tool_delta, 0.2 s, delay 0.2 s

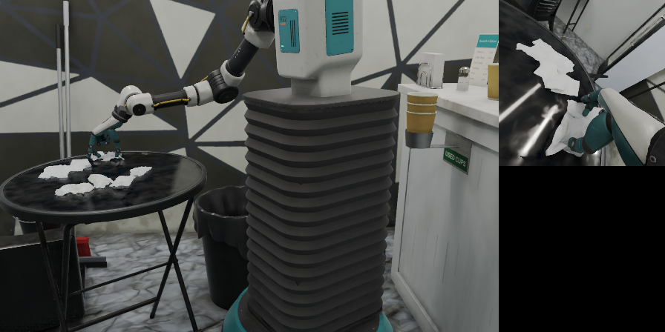R -510 406 1504, -2 100 0, -100 -2 -8, 65, tips 15 8 124, 24 103 125, 6 72 125, -10 40 66, -21 39 59. Base. Camera 1119, 0 29 96, 100 1 0

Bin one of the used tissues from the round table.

R499500504499500500498t500499500i500501500m500492500r500501499l500500500 B500500500
